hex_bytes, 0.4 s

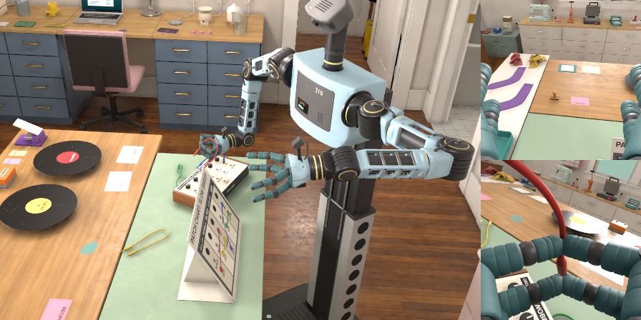R -145 1176 1892, -87 -1 -49, -47 -28 84, 0, tips 19 -4 109, 19 7 110, -19 6 109, -19 -4 109. L 53 744 1079, -99 15 -6, -6 0 100, 112, tips 19 66 131, 19 -66 131, -19 -66 131, -19 66 131. Base. Camera 1374, 1 54 84, 100 -2 0

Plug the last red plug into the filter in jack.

7C67E676452B734956FFF800800800800800800800800800800800800800800800800800800000800800800800800800800800800800800800800800800
